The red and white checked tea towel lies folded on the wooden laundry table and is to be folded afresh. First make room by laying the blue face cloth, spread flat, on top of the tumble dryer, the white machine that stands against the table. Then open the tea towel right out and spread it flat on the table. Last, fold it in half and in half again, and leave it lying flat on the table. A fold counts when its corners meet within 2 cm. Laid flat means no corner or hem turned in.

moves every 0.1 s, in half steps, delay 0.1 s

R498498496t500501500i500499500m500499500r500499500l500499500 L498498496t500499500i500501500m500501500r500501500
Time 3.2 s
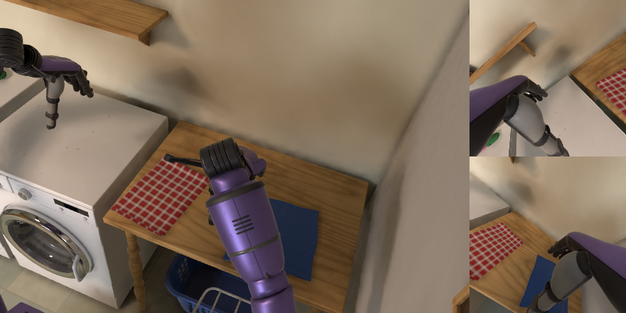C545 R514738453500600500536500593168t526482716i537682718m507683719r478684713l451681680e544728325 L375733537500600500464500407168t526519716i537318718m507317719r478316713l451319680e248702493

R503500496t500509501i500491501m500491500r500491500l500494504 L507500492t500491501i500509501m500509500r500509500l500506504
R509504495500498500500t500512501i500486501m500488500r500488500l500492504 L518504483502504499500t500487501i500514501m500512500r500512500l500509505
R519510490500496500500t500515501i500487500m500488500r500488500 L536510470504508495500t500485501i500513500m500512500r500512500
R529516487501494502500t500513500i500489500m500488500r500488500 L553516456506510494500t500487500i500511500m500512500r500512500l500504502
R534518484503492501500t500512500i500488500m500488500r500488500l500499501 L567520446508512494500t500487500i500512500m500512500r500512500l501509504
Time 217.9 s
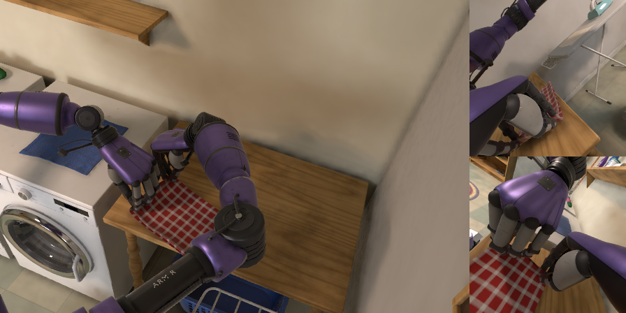C545 R462789515500600498416501554003t526565718i537595720m507593720r478588712l451592691e518696385 L438789480516598491418518554001t527439718i538411720m507411720r478412713l452409691e284709491

R475520538 L473522539
R475512534 L475514534
R477508528 L477510526e514520497
R484504520 L484508520e512514496
R490502512 L489504513e516514496
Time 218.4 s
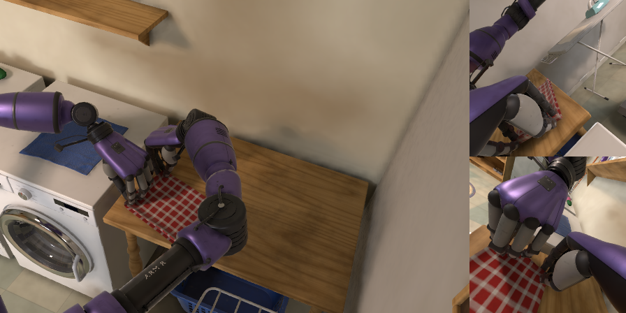C545 R455795526500600498416501554003t526565718i537595720m507593720r478588712l451592691e509701395 L431794490516598490418518554001t527439718i538411720m507411720r478412713l452409691e279714491

R496500505
hold
hold
L498500496
R500496500 L499500498
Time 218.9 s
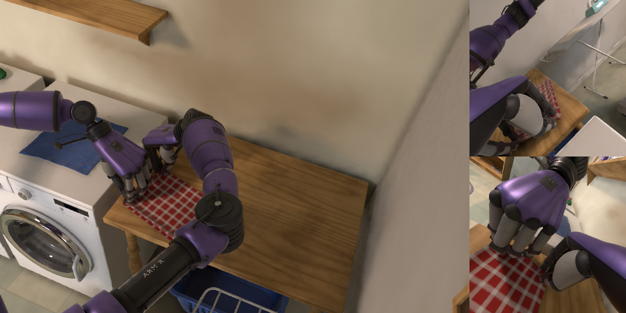C545 R454796527500600499416501554003t526565718i537595720m507593720r478588712l451592691e507702397 L430795492515598491418518554001t527439718i538411720m507411720r478412713l452409691e278714492

R502498508 L501500506
R505498518 L506500515500498500500
R506500524500498500500 L507502521
R503500523 L506502520500498500500
R502498512 L505500509
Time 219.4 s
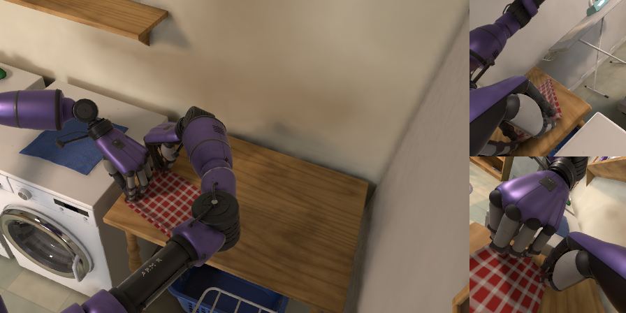C545 R454796531499600499416500554003t526565718i537595720m507593720r478588712l451592691e504704400 L431795496515598491417518553001t527439718i538411720m507411720r478412713l452409691e280715491

L502498499501498502500
hold
L500498496
hold
R501498497502498499500
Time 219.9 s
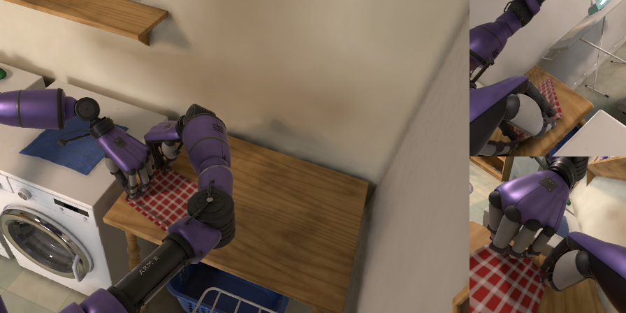C545 R455796533500600499415500553003t526565718i537595720m507593720r478588712l451592691e502704401 L431795497514599491417517552001t527439718i538411720m507411720r478412713l452409691e281715491

Rt502522492i499490496m500494496r500504501l500503500e468514526 Lt502478493i498510496m500504497r500497500l500497501
Rt501506496i499502498m500505498r500512501l500509500 Lt500492497i499490502m500493499r500489500l499489501
Rt500492499i500514501m500513499r500520501l500514500 Lt500504500i499484500m500481501r500481500l500486500
Rt500487500i500514500m500515499r501513499l500516500 Lt500509500i500483500m500481500r501487499l500483500
Rt500486501i500512500m500512500r500511499l500513500 Lt500512502i500483501m500487500r500488500
